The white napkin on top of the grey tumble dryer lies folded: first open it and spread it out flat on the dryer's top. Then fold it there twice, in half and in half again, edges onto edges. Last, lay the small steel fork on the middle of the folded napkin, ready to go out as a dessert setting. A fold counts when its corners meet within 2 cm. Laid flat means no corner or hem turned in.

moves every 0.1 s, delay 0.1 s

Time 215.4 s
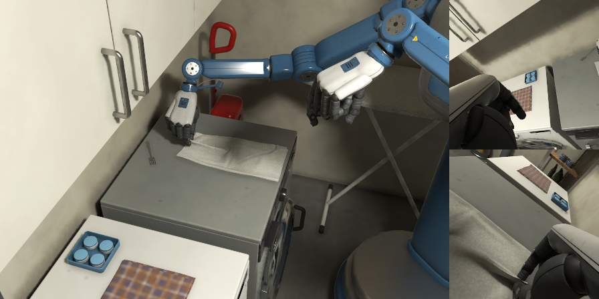C541 R467799615500600499470499405000t522555674i524577675m509562596r486558585l470558577e582734652 L572687500500600500599500513044t521478677i521389678m508438605r486443593l470444585e657637404

Rt501516495i502484494m500501497r499502498
Rt502519493i503481493m500501497r500502498
Rt502519493m500501497r500502498l500500499
Rt502520493i504481492m500501498l500500499
R502500500t502521493i504480492
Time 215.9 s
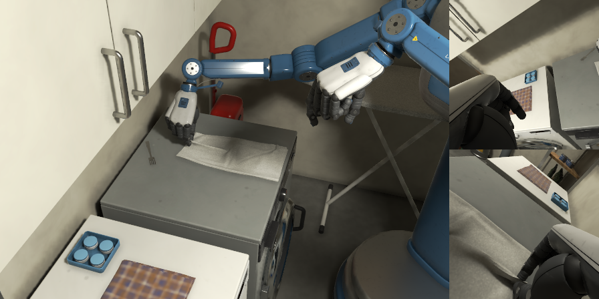C541 R467799615500600499470499405000t522555674i524575676m509563590r486560581l469559573e582734652 L572687500500600500599500513044t521478677i521389678m508438605r486443593l470444585e657637404

Rt502521492r500501499
Rt501522492i502479491
hold
R502498500
R502495499i502478491
R502493499
R502490500501500500500t501523491i502478490
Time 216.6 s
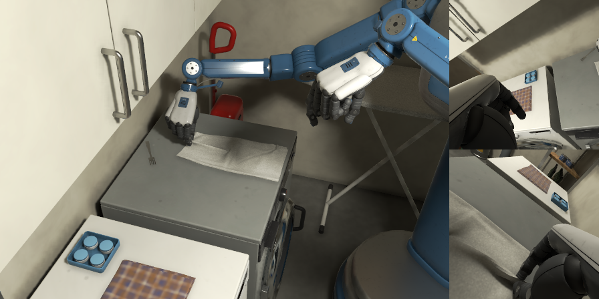C541 R467798615500600499470499405000t523556675i526576677m509564590r486561580l469559573e582734652 L572688500500600500599500513044t521478677i521389678m508438605r486443593l470444585e657637404

R502488500i502478490
R501488499
R501490500
R501493500m500500499
hold
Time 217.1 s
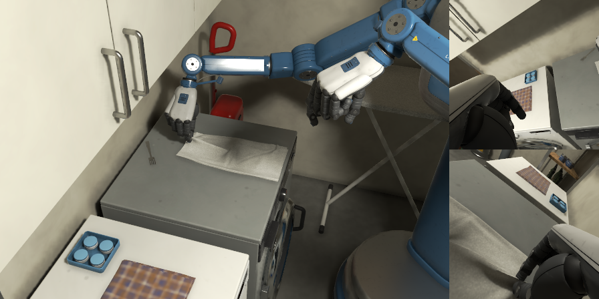C541 R467794615500600500470500405000t523555675i526575677m509564590r486561580l469559573e582734654 L572687500500600500599500513044t521478677i521389678m508438605r486443593l470444585e657637403

R502498499
hold
hold
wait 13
R499491500501500503500
R498483500503500507500
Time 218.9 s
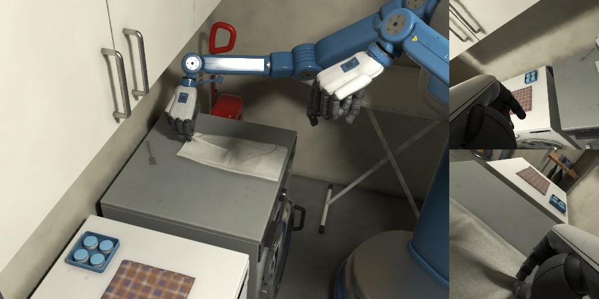C541 R467793615500600500470500405000t522555675i526575677m509564589r486561580l469559573e582733654 L572687500500600500599500513044t521478677i521389678m508438605r486443593l470444585e657637404

R503476500504500511500
R510474497504500513500
R516472496504500515500
R520472495505500516500
R522475494505500517500
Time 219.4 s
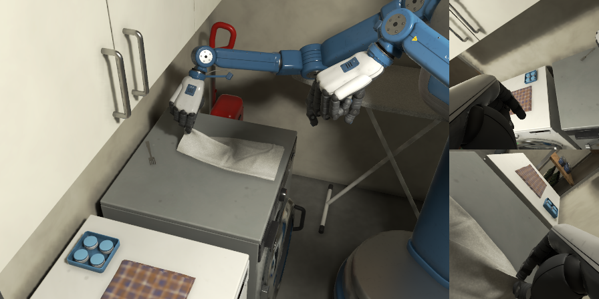C541 R468783615483598506469500405000t522555675i526575677m509564589r486561580l469559573e593738663 L572687500500600500599500513044t521478677i521389678m508438605r486443593l470444585e657637403

R523477492505499517500
R525480492505499516500
R526481492505500516500
R529483491506500517500e536516507
R531485490506500517500e538518503
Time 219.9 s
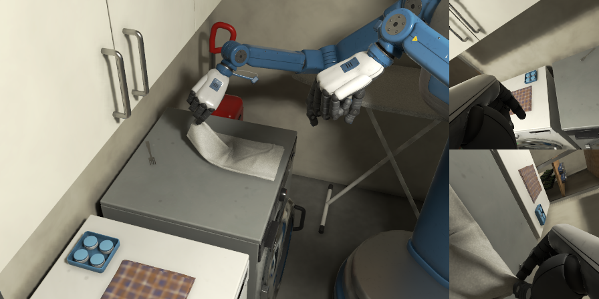C541 R478770612453587515470500405000t522555675i526575677m509564589r486561580l469559573e612745674 L572687500500600500599500513044t521478677i521389678m508438605r486443593l470444585e657637403

R534487489506500517500e541518501
R536489489506500517500e544518499
R538493488506500516500e547519495
R539497488505500515500e549519490
R538499488505500514500e549518487
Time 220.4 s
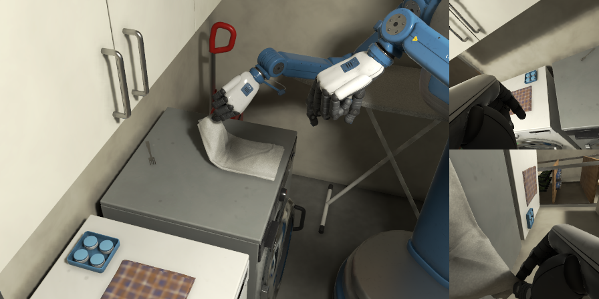C541 R494762607428566523470500405000t522556675i526575677m509564589r486561580l469559573e637755675 L572687500500600500599500513044t521478677i521389678m508438605r486443593l470444585e657637404

R535502489505500512500e546515486
R530503491504500509500e539512486
R523503493502500507500e531509488
R513502496501500504500
R505501499
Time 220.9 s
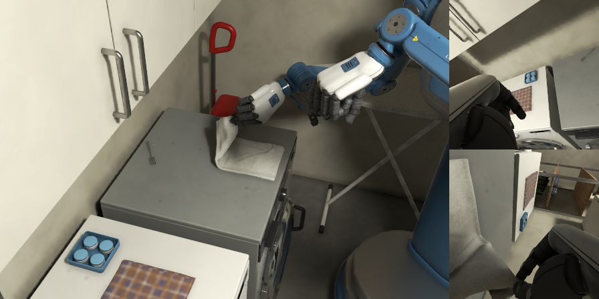C541 R512761601415546527470500405000t522556675i526575677m509564589r486561580l469559573e661762669 L572687500500600500599500513044t521478677i521389678m508438605r486443593l470444585e656637404

R501500500
hold
hold
hold
hold
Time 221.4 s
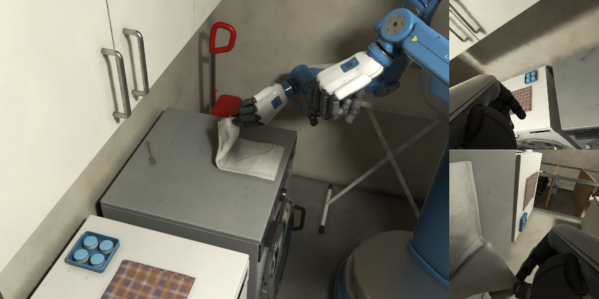C541 R513762601415545527470500405000t522556675i526575677m509564589r486561580l469559573e662762668 L572688500500600500599500513044t521478677i521389678m508438605r486443593l470444585e656637404

hold
hold
R510500496501500501500
R521501493501500503500
R530503490501500505500
R533506488502500505500
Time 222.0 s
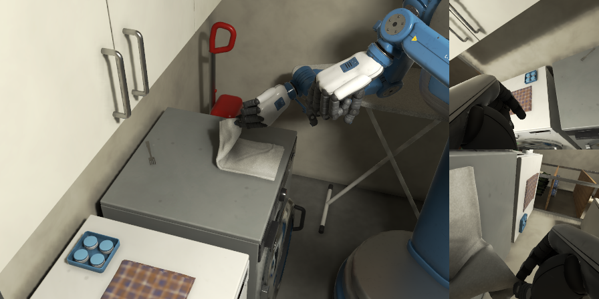C541 R517762599414544527470500405000t522556675i526575677m509564589r486561580l469559573e667763667 L572688500500600500599500513044t521478677i521389678m508438605r486443593l470444585e656637404

R533511487502501505500
R532516488502501506500
R530521489502500506500
R528524490502500505500e537495488
R525527491502500505500e532495488
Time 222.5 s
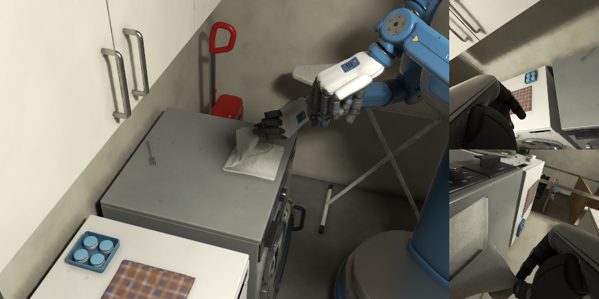C541 R534769593410534529469500405000t522556675i526575677m509564589r486561580l469559573e691764657 L572687499500600500599500513044t521478677i521389678m508438605r486443593l470444585e656637404

R523529492502500505500e532497482
R520529493501499504500e529498478
R516527494501499503500e523498479
R512524496501500502500e516499483
R509518498e510500488
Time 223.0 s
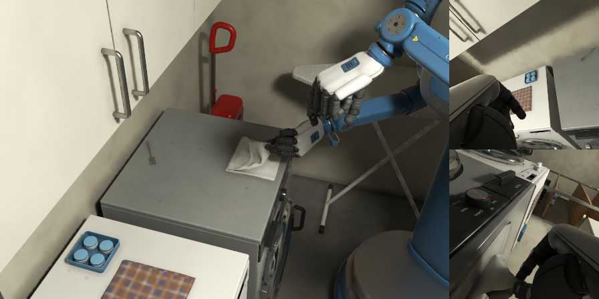C541 R545784589408526529470500405000t522556675i526575677m509564589r486561580l469559573e708761648 L572687499500600500599500513044t521478677i521389678m508438605r486443593l470444585e656637404

R505509499500500501500e504500494
R502503500500500500500
R501499501
hold
hold
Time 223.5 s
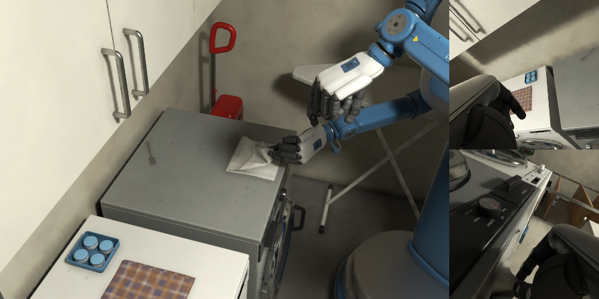C541 R547789588408524530469500405000t522556675i526575677m509564589r486561580l469559573e711761644 L572687499500600500599500513044t521478677i521389678m508438605r486443593l470444585e656637404

R501499500
hold
R500500501
hold
hold
R501499500
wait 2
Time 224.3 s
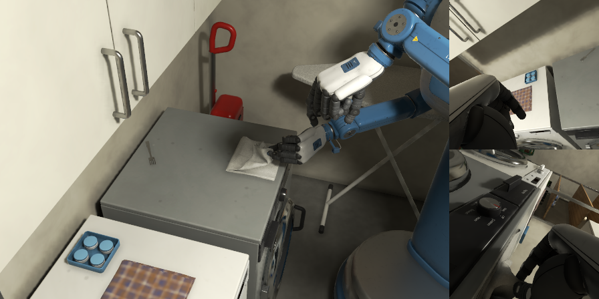C541 R546789588408525530470500405000t522556675i526575677m509564589r486561580l469559573e711761645 L572687499500600500599500513044t521478677i521389678m508438605r486443593l470444585e656637404

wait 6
R496492502500500501500
R490485504
R485480505
R482479506
R479479507
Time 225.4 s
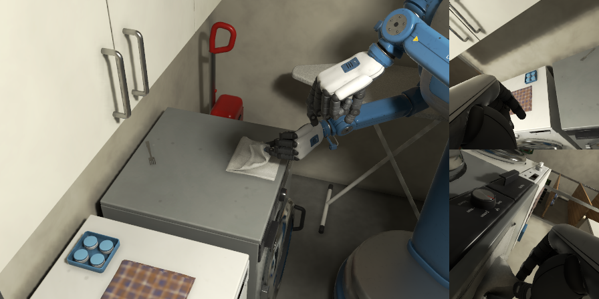C541 R543784589408524530470500405000t522556675i526575677m509564589r486561580l469559573e707762648 L572687499500600500599500513044t521478677i521389678m508438605r486443593l470444585e656637404

R478480508
R477482508
R478484508
R481486507
R486489506
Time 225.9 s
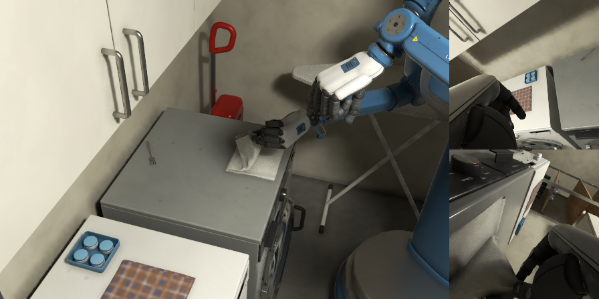C541 R530774593408524530470500405000t522556675i526575677m509564589r486561580l469559573e692764656 L572688500500600500599500513044t521478677i521389678m508438605r486443593l470444585e656637404

R492493503
hold
hold
R502499499500500501500
hold
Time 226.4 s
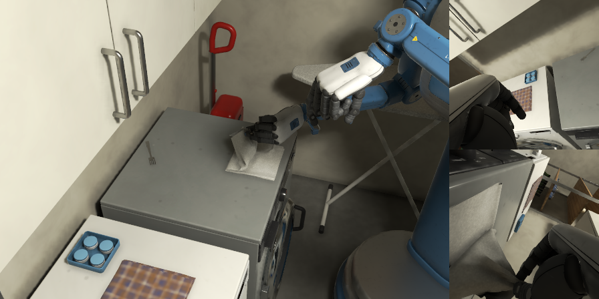C541 R526772595408524530470500405000t522556675i526575677m509564589r486561580l469559573e687764659 L572687500500600500599500513044t521478677i521389678m508438605r486443593l470444585e656637404

hold
hold
hold
hold
R496491502500500499500
R489483504
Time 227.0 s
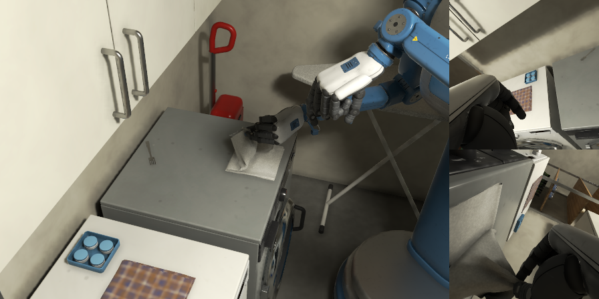C541 R526772595407524530470500405000t522556675i526575677m509564589r486561580l469559573e687764658 L572687500500600500599500513044t521478677i521389678m508438605r486443593l470444585e656637404

R483477506499500498500
R479476507499500498500
R476475508499500497500
R474476508499500497500e458495516
R472480509499499497500e457493515
